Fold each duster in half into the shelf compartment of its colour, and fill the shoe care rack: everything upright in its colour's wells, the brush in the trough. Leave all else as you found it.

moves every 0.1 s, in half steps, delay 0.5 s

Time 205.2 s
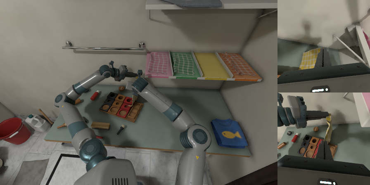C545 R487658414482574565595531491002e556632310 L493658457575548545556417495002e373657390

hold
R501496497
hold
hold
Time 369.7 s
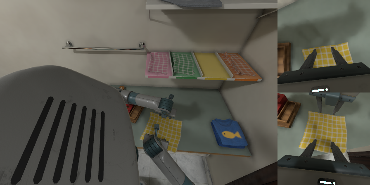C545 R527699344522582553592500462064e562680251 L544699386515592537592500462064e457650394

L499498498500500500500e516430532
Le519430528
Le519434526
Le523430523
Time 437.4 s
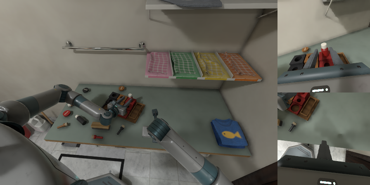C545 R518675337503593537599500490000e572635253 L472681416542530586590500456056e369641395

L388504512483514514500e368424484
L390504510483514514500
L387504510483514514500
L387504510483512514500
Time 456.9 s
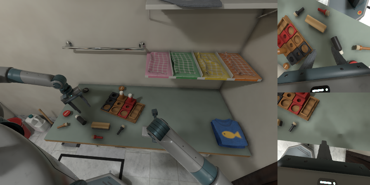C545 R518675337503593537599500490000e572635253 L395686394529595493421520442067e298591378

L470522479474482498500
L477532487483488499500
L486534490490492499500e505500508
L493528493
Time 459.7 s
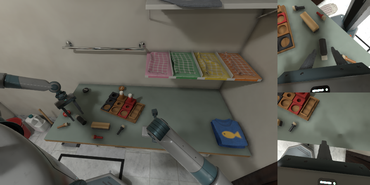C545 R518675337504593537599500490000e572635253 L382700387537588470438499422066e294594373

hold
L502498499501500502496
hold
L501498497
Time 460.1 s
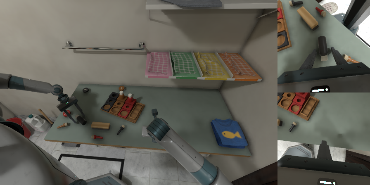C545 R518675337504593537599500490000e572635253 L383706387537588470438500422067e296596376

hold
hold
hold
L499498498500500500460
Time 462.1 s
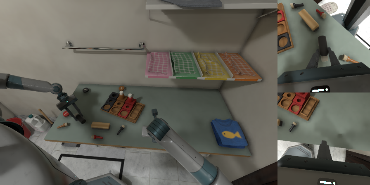C545 R518675337504593537599500490000e572635253 L384699387536589472437501423037e294594374

L533476528534524501500
L534476530533524500500
L534476533532524501500
L534474533532524501500
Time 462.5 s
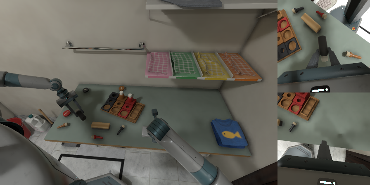C545 R518675337504593537599500490000e572635253 L388693392533593482427513432037e295593375

L534474533534524501500
L534472530534524501500
L534474530534524501500
L534474530532524501500
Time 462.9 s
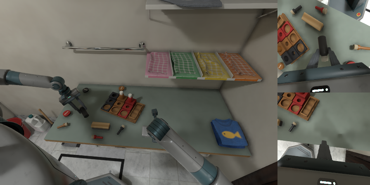C545 R518675337504593537599500490000e572635253 L393689397530595497418524447037e298592378

L535476532532524501500
L535476532533524502500
L539478534534524501500
L540480536534524501500
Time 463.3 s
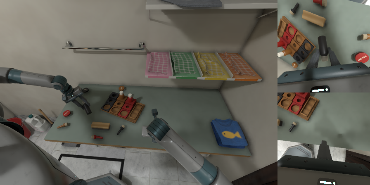C545 R518675337504593537599500490000e572635253 L399685403530595511412532465037e301591381

L544484538533524500500
L544486538533524500500
L545490540534526501500
L547490539534526501500e535504525
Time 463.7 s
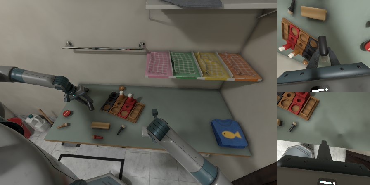C545 R518675337504593537599500490000e572635253 L405681409531592525408535485037e305591384

L547490539533524502500
L547490539532524501500
L547490539532524501500
L546490537533524500500
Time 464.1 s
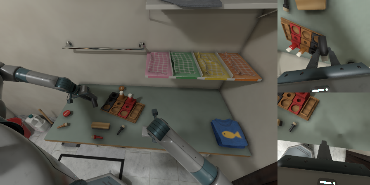C545 R518675337504593537599500490000e572635253 L413679416535586537407536506037e310592388

L547490536534524501500
L547490536534524501500
L547490536534524501500
L546488537533524500500
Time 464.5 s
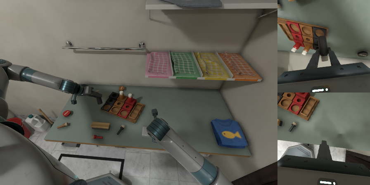C545 R518675337504593537599500490000e572635253 L421678423540578548409531526037e315593391

L545490535533524500500
L545490535533524500500
L546492534534524501500
L545494532533524502500
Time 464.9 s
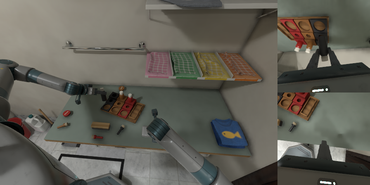C545 R518675337504593537599500490000e572635253 L429677430547568556414523545037e320596394

L539506527527522501500
L530516521522516500500
L519522511514510500500e522522507
L512520507
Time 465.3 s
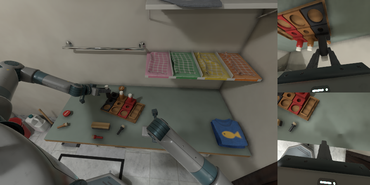C545 R518675337504593537599500490000e572635253 L437675437555557561421513560037e324600396

L504514502
hold
hold
hold
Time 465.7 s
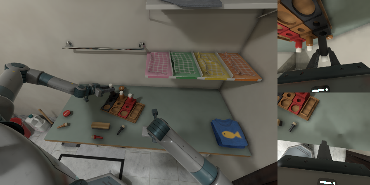C545 R518675337504593537599500490000e572635253 L444677441562548562429502570037e327605397

hold
hold
hold
L499496498
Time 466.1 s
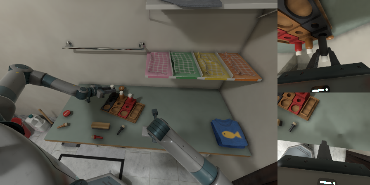C545 R518675337504593537599500490000e572635253 L445680442563546562430500571037e328606397

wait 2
L498498501
L498498504
L497500507
L498504504
L498506501
L500508500
L499508498
L501510497
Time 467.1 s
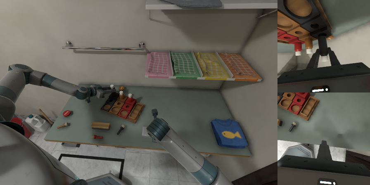C545 R518675337503593537599500490000e572635253 L444680443563547562430500571037e328605397

L501510497
L501510497
L500510500
L499510498
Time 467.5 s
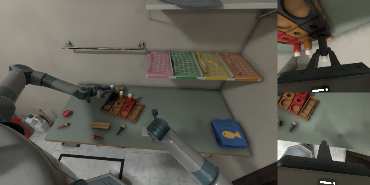C545 R518675337503593537599500490000e572635253 L444681444563546562430500571037e329606397

L499510498
L501510497
L501510497
L501510497
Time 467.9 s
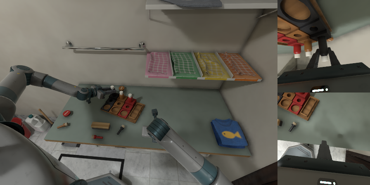C545 R518675337503593537599500490000e572635253 L444683443563547562430500571037e329608397

L499510498
L499510498
L499510498
L499510498
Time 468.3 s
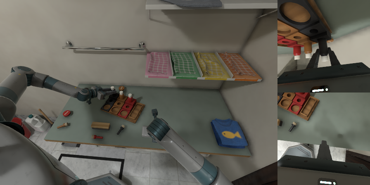C545 R518675337504593537599500490000e572635253 L444686444563546562430500571037e330609397

L499510498
L501510497
L501508497
hold
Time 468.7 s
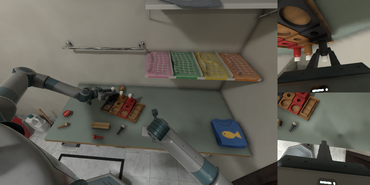C545 R518675337503593537599500490000e572635253 L444688444563546562430500571037e330611397

hold
L499502498500500500514
hold
hold
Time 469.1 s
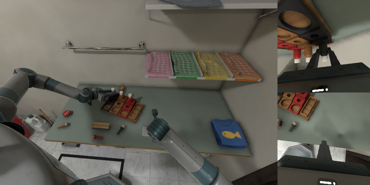C545 R518675337503593537599500490000e572635253 L445690444563547562430500571037e331612397

hold
hold
hold
L493486493
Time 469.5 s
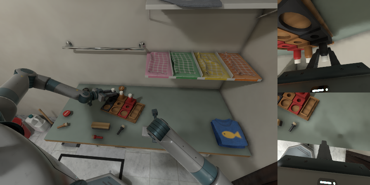C545 R518675337504593537599500490000e572635253 L444690443563546562430500571049e331613397

L485474484
L470456472
L459444463
L452436460499498498500
L450436464495494496505
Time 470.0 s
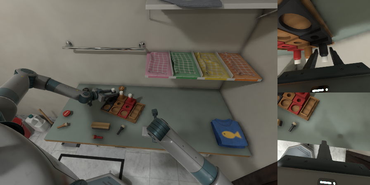C545 R518675337503593537599500490000e572635253 L444690443563546562430500571051e330612397

L454450480490486492500
L458470494484476487500
L464488507481470482500
L467498515478466481500e493498497
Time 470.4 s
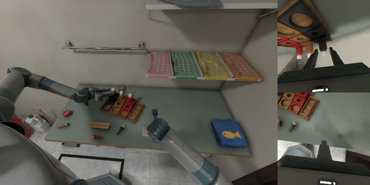C545 R518675337503593537599500490000e572635253 L438682438563546563429500571051e322607394

L466500518478466481500
L464502519479466483500
L463502517479466483505
L463502517479466483503
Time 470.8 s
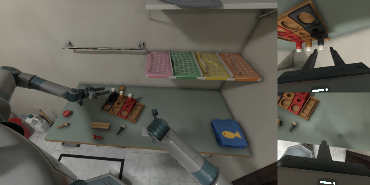C545 R518675337504593537599500490000e572635253 L431676436558548566422511562056e316605390

L464502519478466481500
L464504519478466481500
L465504520479466483500
L464504519479466483503
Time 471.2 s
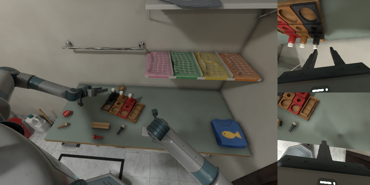C545 R518675337503593537599500490000e572635253 L425677440550551570413527542056e315605390

L466504518479464483500
L465506516478464481500
L465506516478466481500
L465504516479466483503
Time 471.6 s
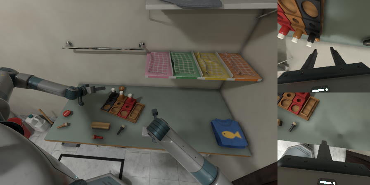C545 R518675337504593537599500490000e572635253 L419677443541555573411541520059e313605389

L465502516479466483500
L467502515479466483500
L467502515478466481500
L468504514478466481503
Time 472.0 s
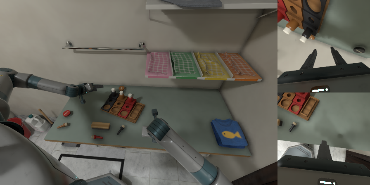C545 R518675337504593537599500490000e572635253 L413679446533560573415552495062e313605388

L467504515479466483500
L468504514479466483500e502488503
L467504515479466483500
L467504515478466481503
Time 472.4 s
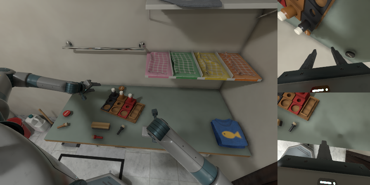C545 R518675337504593537599500490000e572635253 L407680449525567570424559472065e312604388

L468504514478466481500
L468504514478466481500
L469504511479466483500
L470502513479466483503
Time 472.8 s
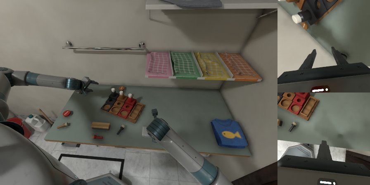C545 R518675337504593537599500490000e572635253 L401681452519573566439561450068e311602387

L470502513479466483500
L470502513478466481500
L468502514478466481500
L469504511478466481503
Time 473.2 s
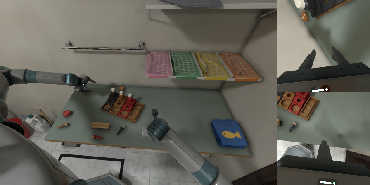C545 R518675337504593537599500490000e572635253 L395682455515579559458559431071e310601387

L469504511479466483500
L469504511479466483500
L467502512479466483500
L468500514478466481503
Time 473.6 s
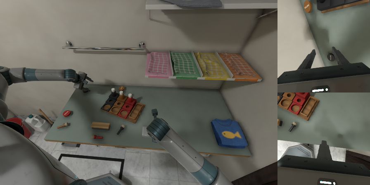C545 R518675337504593537599500490000e572635253 L390683458512585551480552417074e309601386

L471500514478466481500
L473500513478466481500
L472502511479468483500
L472500511479468483503
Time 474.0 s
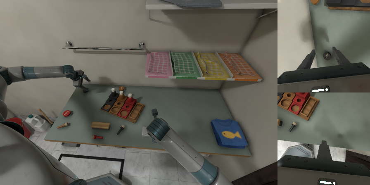C545 R518675337504593537599500490000e572635253 L385684460512590542503542409077e308600386

L472500511479466483500
L473500510478466481500
L474502512480466480500
L476508511481466482500e510502508
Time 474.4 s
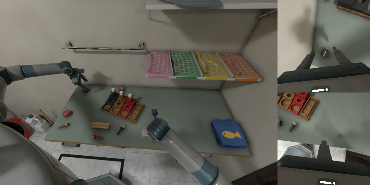C545 R518675337504593537599500490000e572635253 L380685462515593533525528407080e308600385

L479518509483470485500
L483526507485478488505
L488530503491486494500
L492524503496494498497
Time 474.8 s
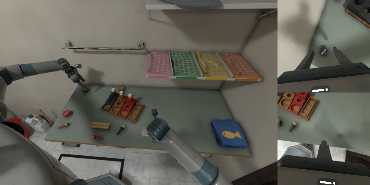C545 R518675337504593537599500490000e572635253 L375685465520595524546512412083e308600385

L497516499
L499506498
hold
hold
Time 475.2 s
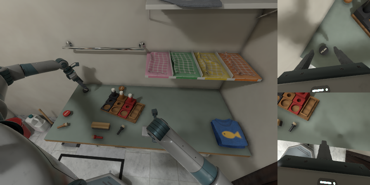C545 R518675337504593537599500490000e572635253 L371690466525595518559500419088e309602386

hold
hold
hold
hold
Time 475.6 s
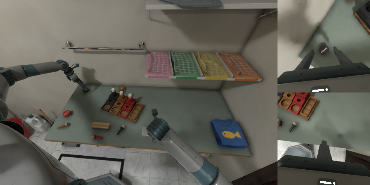C545 R518675337504593537599500490000e572635253 L371692467524595518560500420085e310602386

L502496496
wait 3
L501502497
L501508497502500499503
L503518498
L503526498502500499494
L503536498500500500500
L502540499
L502540499
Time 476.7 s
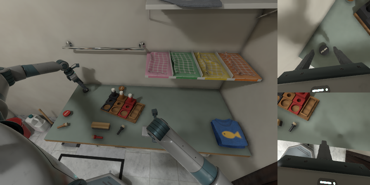C545 R518675337504593537599500490000e572635253 L371692467524595518560500420085e310603386

L501536497
L502526496
L502516496
L501508497
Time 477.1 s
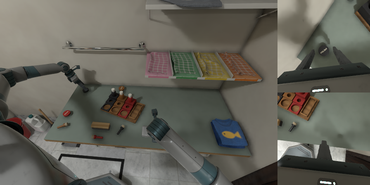C545 R518675337504593537599500490000e572635253 L372698467525595518560500420081e311605387

hold
hold
hold
L501496497502500499460
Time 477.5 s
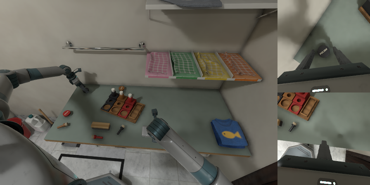C545 R518675337504593537599500490000e572635253 L372704467525595518560500420081e312608388

L501496497500500500460
L499496498500500500460
L499496498500500500490
L501496497500500500490
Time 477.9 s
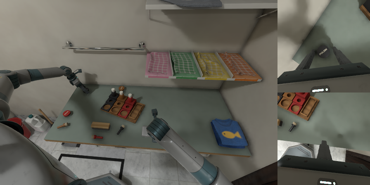C545 R518675337504593537599500490000e572635253 L372705467525595518560500420081e313608388

L501496497500500500490
hold
hold
hold
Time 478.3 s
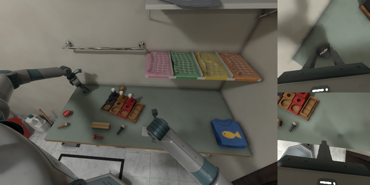C545 R518675337504593537599500490000e572635253 L372705467525595518560500420054e313608388

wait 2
L501488497
L501478497
L503460493
L508450487
L520446472500496500500e485472495
L531450460500492500500
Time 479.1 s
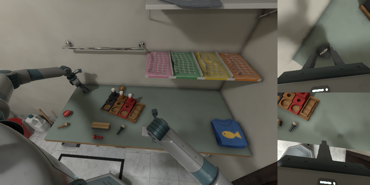C545 R518675337504593537599500490000e572635253 L372704467525595518560500420054e313608387

L541462446500488500500
L548474438500486500500
L553482432500484500500
L555484428500484500500
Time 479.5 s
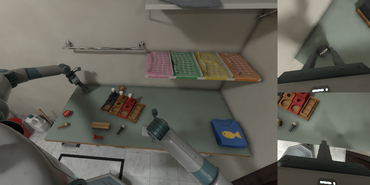C545 R518675337504593537599500490000e572635253 L373697465525595519560500420054e310605386

L557484427499486498500
L557482427499486498500
L559482425499486498500
L560484427500484500500
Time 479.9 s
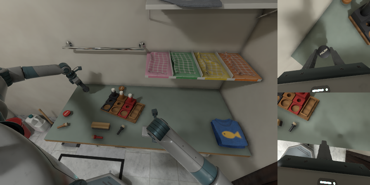C545 R518675337504593537599500490000e572635253 L381692456523595521566500425054e307602385

L561488429500484500500e524500518
L563490432500484500500e531504522
L566494437500486500500
L570500442500486500500
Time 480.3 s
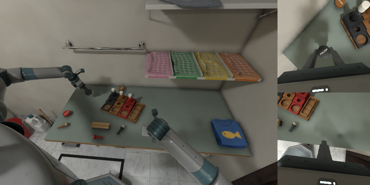C545 R518675337504593537599500490000e572635253 L390690443521595523573500432054e307602384

L574502449500484500500
L577504454499484498500
L581504456499484498500
L580506457500484500500
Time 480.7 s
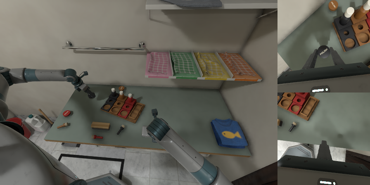C545 R518675337504593537599500490000e572635253 L401688432519595525579500439054e311602388

L578508458500484500500e584522536
L572512460500484500500
L558518469500488500500
L541526475500490500500
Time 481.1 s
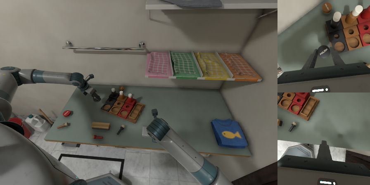C545 R518675337504593537599500490000e572635253 L414690424517595526585500447054e321607393

L526528485
L513524491
hold
L502506496
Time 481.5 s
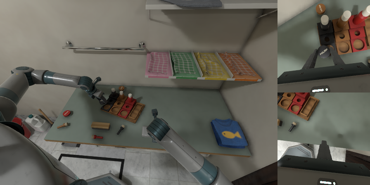C545 R518675337504593537599500490000e572635253 L427692418514595528589500455054e334611399

hold
hold
hold
hold
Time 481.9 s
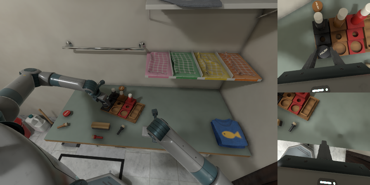C545 R518675337503593537599500490000e572635253 L430696416513595528590500457054e339614399

hold
L497498499
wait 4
L499498496
L499500496
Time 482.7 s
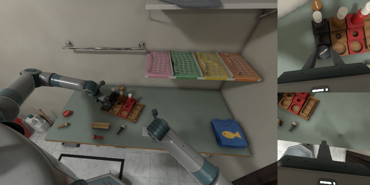C545 R518675337503593537599500490000e572635253 L430697416513595528590500457054e339614399

L499502496
L501504497
L501504497
L502506499
L499506498
L499506498
